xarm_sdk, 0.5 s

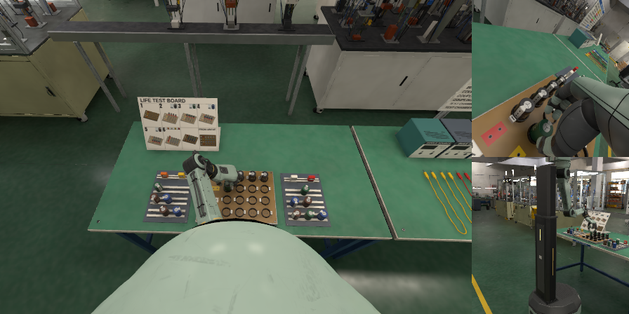R 577 43 92, 0 1 -100, 27 -96 -1, 45, tips 19 24 149, 31 88 150, 8 88 150, -14 49 80. Base. Head 0 55. Camera 102 0 979, 57 0 -82, 0 -100 0
arm.set_servo_cartesian([577.2, 43.0, 92.3, -179.6, -0.2, 15.9])
arm.set_gripper_position(332)
arm.move_thumb(19.3, 23.9, 148.6)
arm.move_index(31.2, 87.8, 149.6)
arm.move_middle(8.0, 88.2, 150.0)
arm.move_ring(-13.7, 48.6, 79.6)
base.move(0.0, 0.0, 0.0)
head.move(0.0, 55.0)

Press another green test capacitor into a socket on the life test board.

arm.set_servo_cartesian([576.7, 98.2, 114.6, -179.7, -0.2, 33.6])
arm.set_gripper_position(334)
arm.move_thumb(19.4, 24.2, 148.6)
arm.move_index(30.7, 87.4, 149.5)
arm.move_middle(8.0, 88.3, 149.9)
arm.move_ring(-13.7, 48.5, 79.7)
